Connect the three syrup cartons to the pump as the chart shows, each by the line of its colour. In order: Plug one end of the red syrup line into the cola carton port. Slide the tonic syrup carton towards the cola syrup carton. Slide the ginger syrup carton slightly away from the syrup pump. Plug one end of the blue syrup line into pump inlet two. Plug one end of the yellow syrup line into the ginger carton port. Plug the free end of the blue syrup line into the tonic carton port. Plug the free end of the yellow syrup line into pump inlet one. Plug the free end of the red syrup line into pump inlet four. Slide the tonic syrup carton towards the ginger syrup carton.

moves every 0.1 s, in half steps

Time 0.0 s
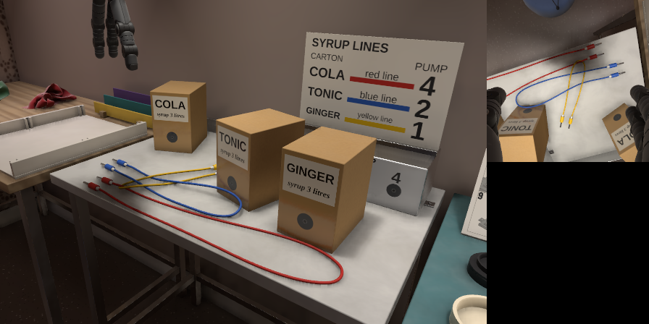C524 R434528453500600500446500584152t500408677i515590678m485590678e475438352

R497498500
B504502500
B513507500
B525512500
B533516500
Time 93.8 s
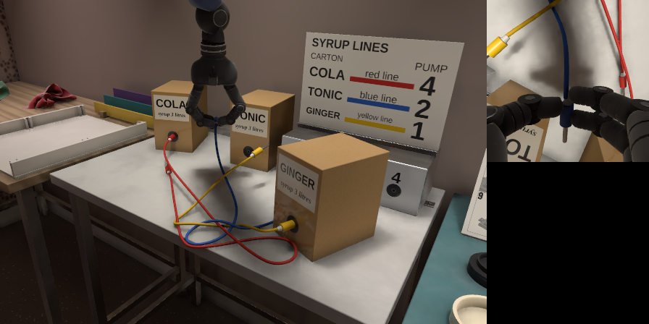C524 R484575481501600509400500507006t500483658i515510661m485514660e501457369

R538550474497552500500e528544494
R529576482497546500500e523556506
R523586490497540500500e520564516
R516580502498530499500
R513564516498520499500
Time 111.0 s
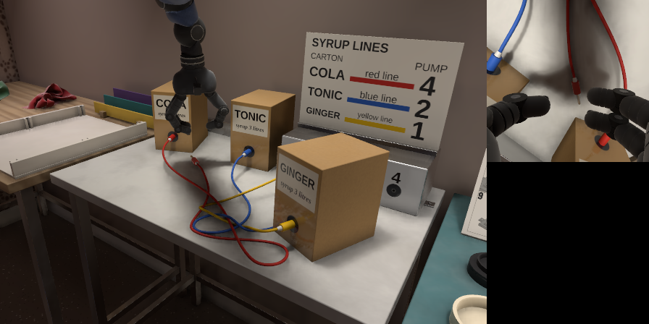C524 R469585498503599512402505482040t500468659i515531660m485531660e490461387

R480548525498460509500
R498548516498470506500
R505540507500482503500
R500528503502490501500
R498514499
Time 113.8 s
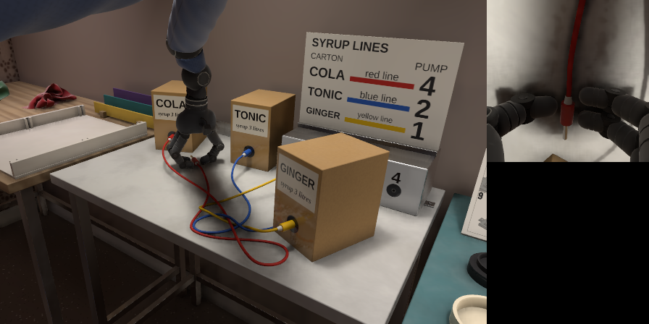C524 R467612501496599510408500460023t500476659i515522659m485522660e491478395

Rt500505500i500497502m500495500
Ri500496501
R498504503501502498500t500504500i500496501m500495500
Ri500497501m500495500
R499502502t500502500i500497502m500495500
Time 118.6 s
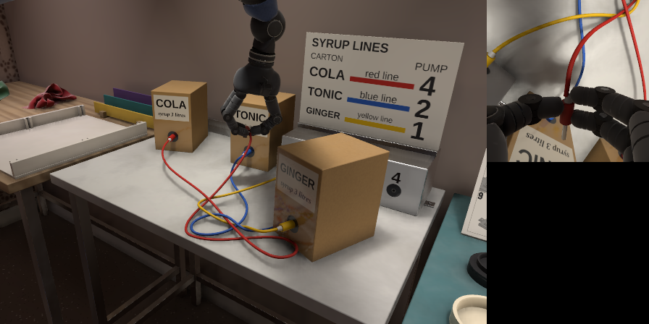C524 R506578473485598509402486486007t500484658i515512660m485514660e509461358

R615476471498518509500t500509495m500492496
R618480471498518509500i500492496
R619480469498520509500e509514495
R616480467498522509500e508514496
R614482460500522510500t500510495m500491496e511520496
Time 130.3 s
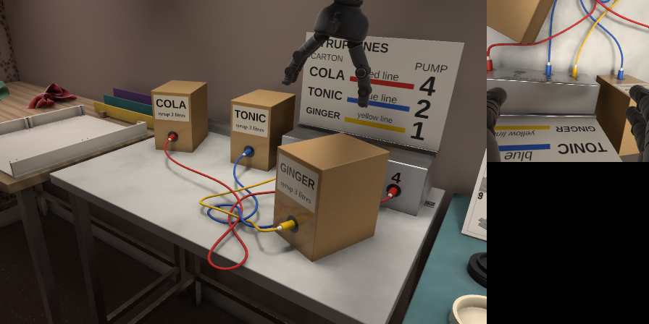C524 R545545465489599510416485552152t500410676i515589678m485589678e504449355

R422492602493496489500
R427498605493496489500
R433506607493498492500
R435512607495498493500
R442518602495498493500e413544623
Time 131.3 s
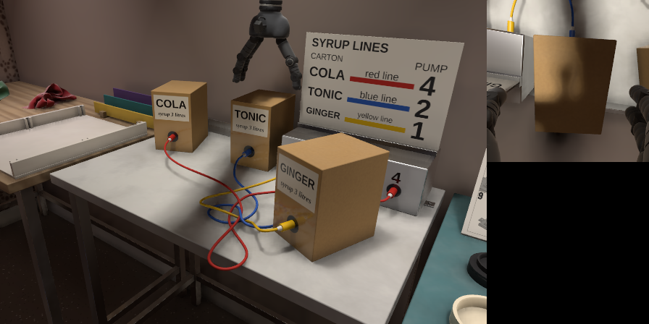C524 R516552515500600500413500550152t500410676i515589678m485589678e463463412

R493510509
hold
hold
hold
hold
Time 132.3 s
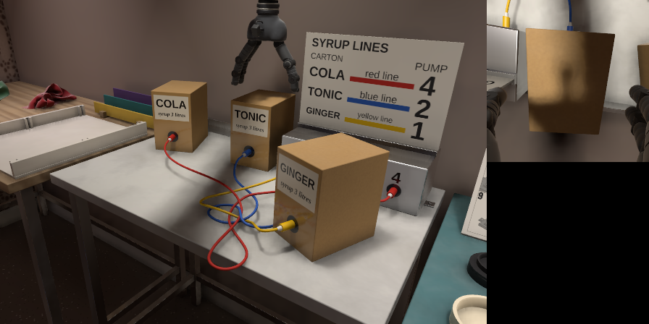C524 R516554517501600500413500550152t500410676i515589678m485589678e463465414

R497516495
R498536493
R499550494
R499554494
R497556495
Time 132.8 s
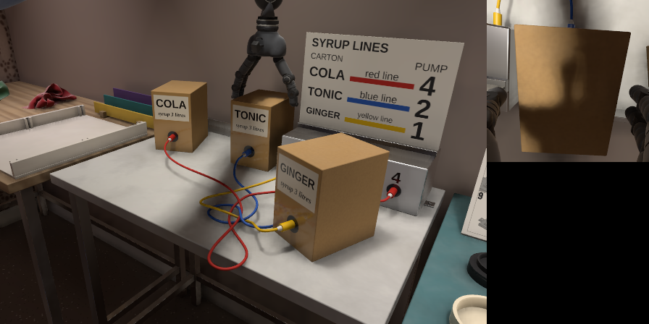C524 R516564516500600500413500550152t500410676i515589678m485589678e467469412

R497550495
R497538495
R498526496
R498510496
R497502498
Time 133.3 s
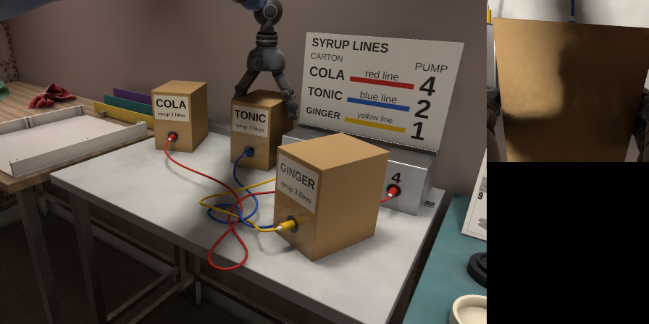C524 R516574515501600500413501550152t500410676i515589678m485589678e471473411

hold
hold
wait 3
R497498500
hold
R497498498
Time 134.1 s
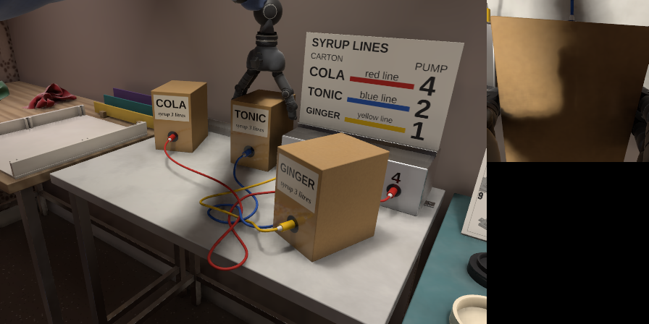C524 R516574516500600500413500550152t500410676i515589678m485589678e471473411

hold
Rt500505500i500496500m500495500
Ri500495500m500494500
Rt500505500i500495500m500495500
Rt500504500i500496500m500495500
Rt500504500i500496500m500495500
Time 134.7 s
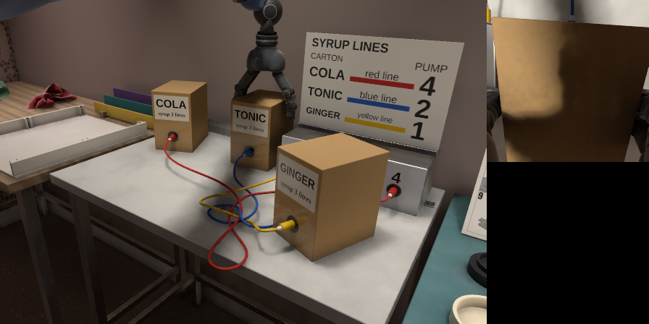C524 R516574516500600500413500550146t500415676i515583678m485583678e471473411

Ri500496500m500495500
Rt500503500i500496500m500495500
Rt500503500i500496500m500495500
Rt500503500i500496500m500495500
Rt500503500i500496500m500495500
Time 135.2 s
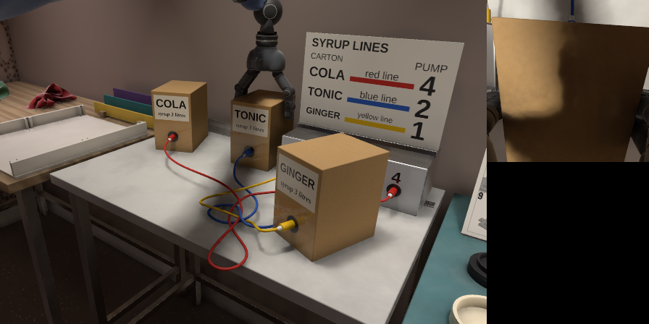C524 R516574516500600500413500550132t500421677i515576678m485574678e471473411

Rt500503500i500496500m500495500
Rt500503500i500496500m500499500
Rt500504500i500496500m500501500
Rt500504500i500496500m500501500
Rt500504500i500501500
Rt500499500i500499500m500499500
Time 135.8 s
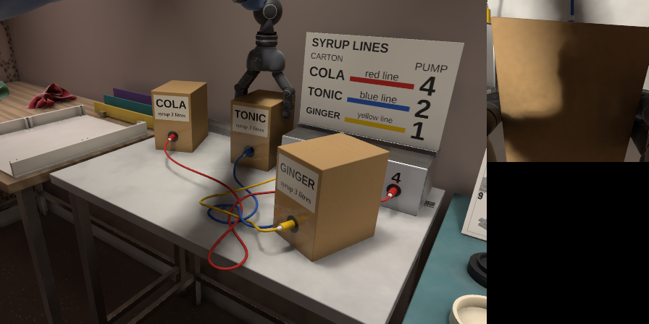C524 R516574516501600500413500550123t500427677i515573678m485573678e471473411

Rt500507501i500493501m500492501
Rt500515502i500485502m500485502
Rt500522502i500481502m500481502
hold
Rt500522501i500481501m500482501
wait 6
R498494499
R497490498
R490490484
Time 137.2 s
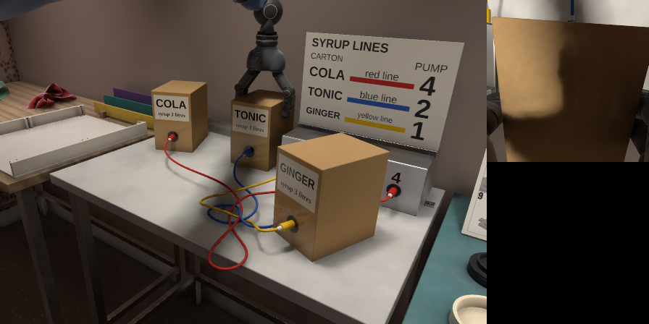C524 R516574516500600500413500550120t500429677i515571678m485571678e471473411

R481490469500502500500
R472488452500504500500
R465488441
R461490433500502500500
R461490433500504500500
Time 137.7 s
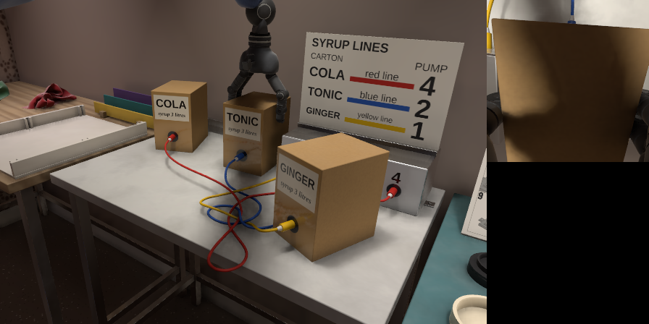C524 R510573506501600501414500552119t500429677i515571678m485571678e483464397

R463490437
R464490439499504502500e530480455
R463492437
R460496435496504502500
R464498433496504502500
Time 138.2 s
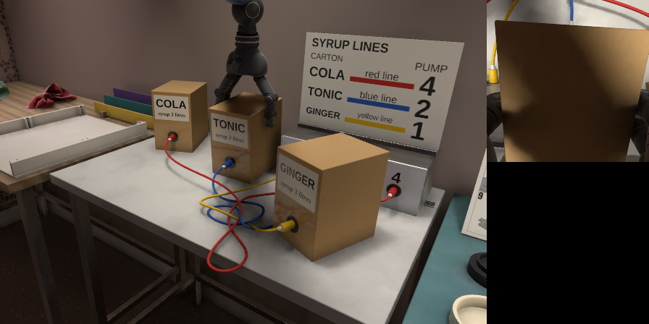C524 R503572493501600502416500554120t500429677i515571678m485571678e493458382

R467500433496504502500
R469500432497504500500
R471490436499504502500
R471494436499504502500e522492459
R474496443497504500500
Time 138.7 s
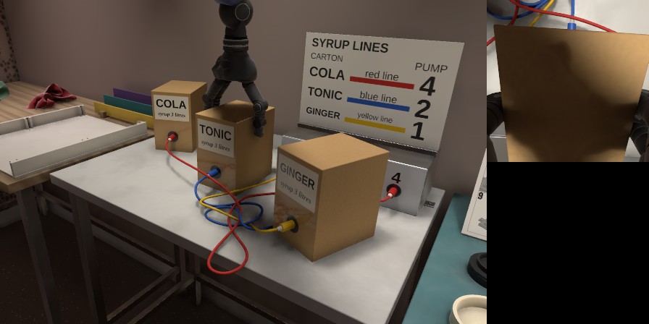C524 R495573476501600501419500559120t500430677i515571678m485571678e500455369

R478492457
R483494466
hold
R492492488497500500500
R494492495
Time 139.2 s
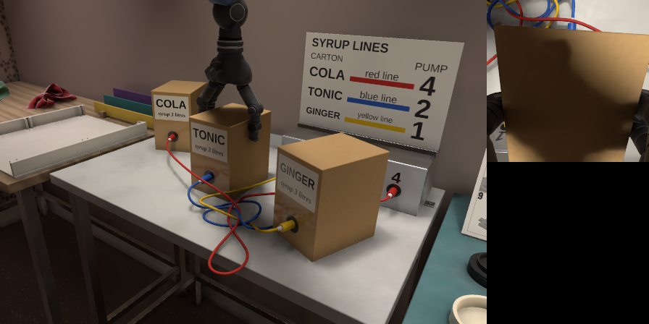C524 R493573470501600501420500560120t500430677i515571678m485571678e502454364

hold
R495492496
R498492493
R510492485500502500500
R523492475498506499500
R535494466498510499500t500519501i500478502m500478502
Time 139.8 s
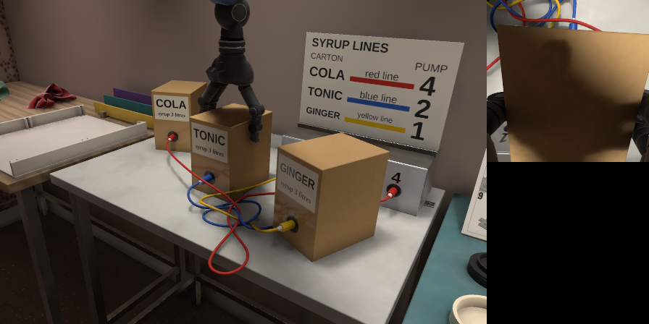C524 R494573469501600500421500561119t500432678i515574678m485574677e503455363

R539496464500510500500
R536494467500508500500i500478502m500478502
R526494477500506500500
R516494487
hold
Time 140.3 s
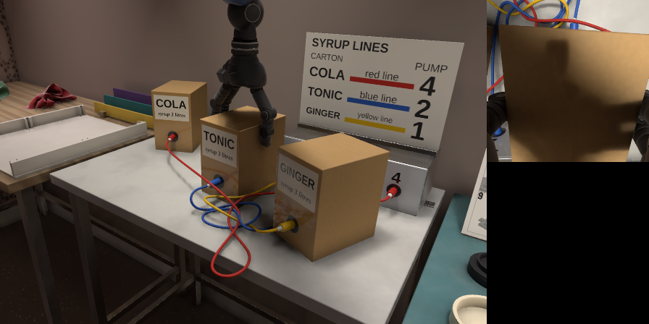C524 R501573463501600501425500567119t500433678i515575678m485575677e507456357

hold
hold
hold
hold
hold
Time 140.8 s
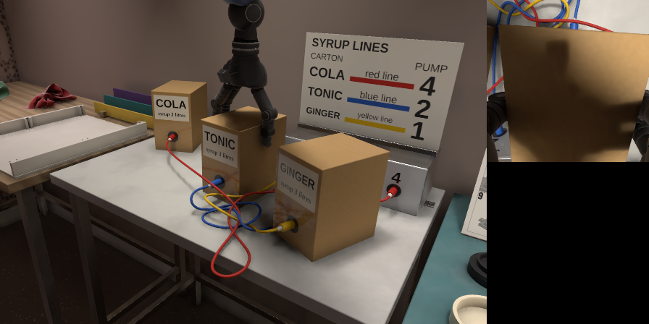C524 R501573463501600500426500567119t500433678i515575678m485575677e507456357

hold
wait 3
R500498497t500509501i500489502m500489502
Rt500501500i500500501m500500501e498500506
R502498497t500499500i500502500m500502500
R502492497t500497500i500502500m500502500
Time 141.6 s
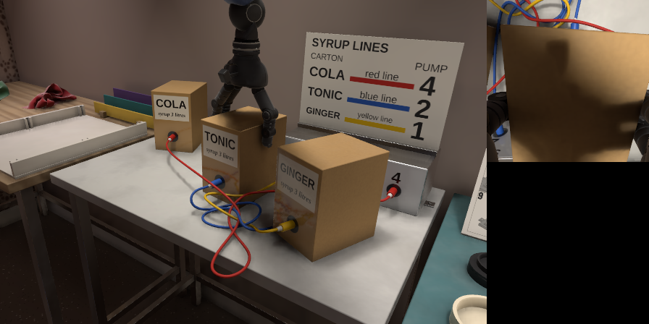C524 R502573462501600501425500567124t500432678i515578677m485578677e507455356

R500470497t500495500i500502500m500502500
R498444496t500490500i500505500m500505500e487470494
R497414498t500482499i500513500m500513500e478454493
R492394497t500482499i500513500m500512501e462430490
R480392484t500487499i500506501m500506501e455416480
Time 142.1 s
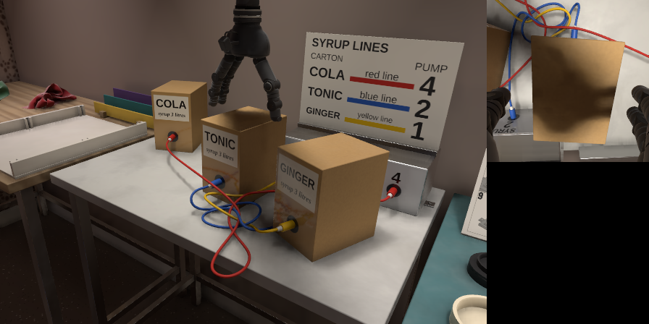C524 R501554461501600501425500567152t500412677i515593677m485593677e502444353

R463400463e465426464
R449416445i500497501e483448448
R441430436e488456442
R442440438e472444445
R445446447e467444451
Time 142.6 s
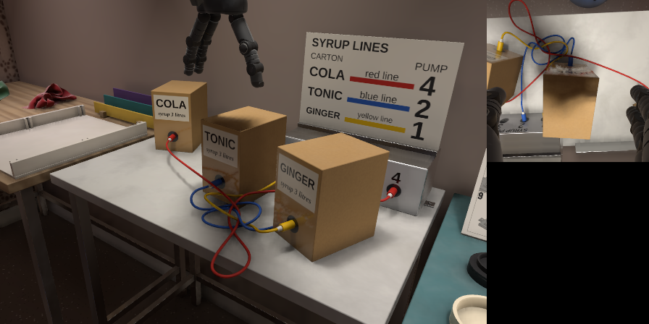C524 R488534446501600501425500567152t500408677i515590678m485591678e494426338

R457460461e480466467
R471476475
R489490488
hold
hold
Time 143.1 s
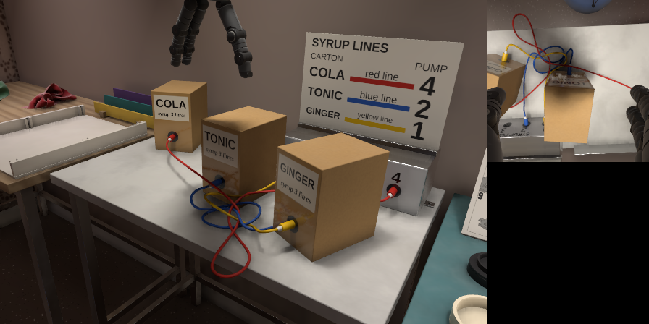C524 R484530442501600501425500566152t500408677i515590678m485591678e491421332

hold
hold
hold
R496498502
hold
hold
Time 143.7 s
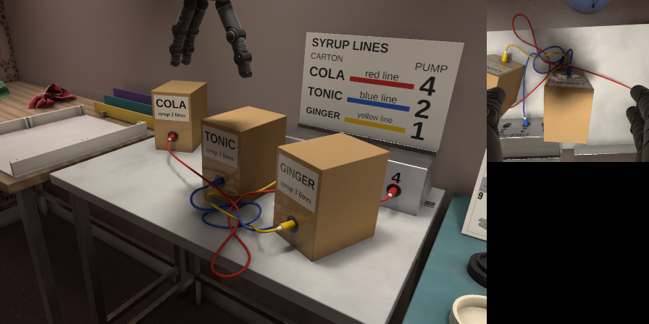C524 R483530442501600501425500566152t500408677i515590678m485591678e491421332

hold
hold
hold
hold
hold
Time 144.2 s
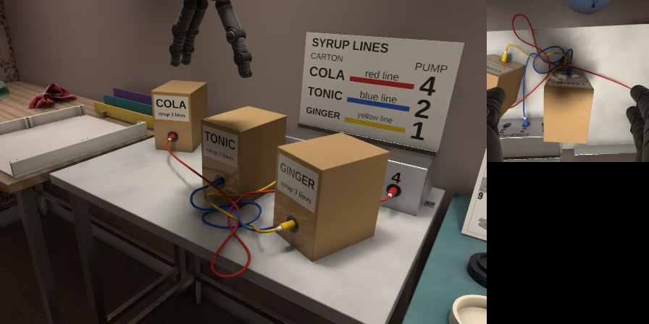C524 R483530442501600501425500566152t500408677i515590678m485591678e491421332

hold
hold
hold
hold
hold
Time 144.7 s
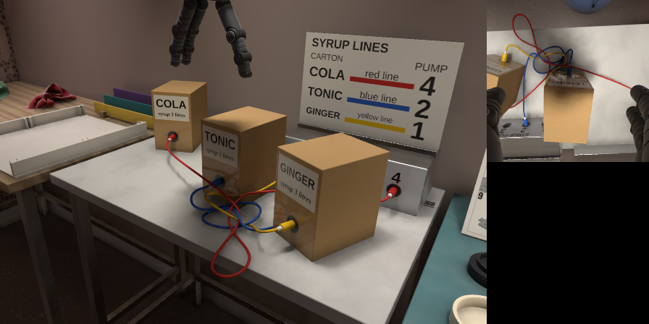C524 R483530442501600501425500566152t500408677i515590678m485591678e491421332

done
